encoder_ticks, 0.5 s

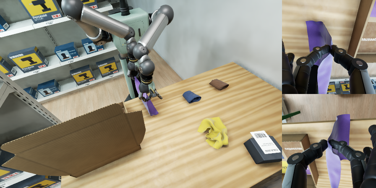R joints 137 15 -125 129 -53 26 107, 385 -95 200, -1 -11 -99, 0 99 -11, 0, tips 0 -10 143, 23 78 145, 0 5 145, -23 77 145. L joints 116 -12 -126 60 -58 43 -102, 610 -93 201, 0 -10 -99, 0 -99 10, 0, tips 0 9 146, 23 -89 140, 0 -4 148, -23 -78 145. Torso joints 734. Base. Camera 1082 -229 805, -65 15 -74, 35 93 -12
3609,2213,628,3515,1446,2342,3261,0,0,-10,143,23,78,145,0,5,145,-23,77,145,3363,1916,617,2730,1390,2535,889,0,0,9,146,23,-89,140,0,-4,148,-23,-78,145,734,0,0,2048

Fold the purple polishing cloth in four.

3576,2203,573,3530,1426,2283,3241,0,0,-3,140,23,78,145,0,-6,139,-23,77,145,3300,1892,633,2687,1438,2499,912,0,0,-4,140,23,-89,140,0,16,138,-23,-78,145,734,0,0,2048
